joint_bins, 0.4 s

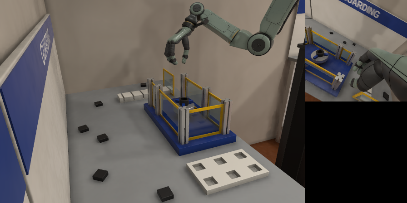R joints 46 13 107 36 -100 -36, 507 -242 226, -1 19 -98, 99 12 1, 26, tips 19 33 149, 27 79 150, 5 79 150, -16 80 145. Torso joints 834. Base. Camera 900 873 532, -20 -89 -41, -97 23 -4

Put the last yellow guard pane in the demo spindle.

149 160 76 136 127 109 58 128 128 128 128 128 128 128 128 128 128 128 128 128 128 128 128
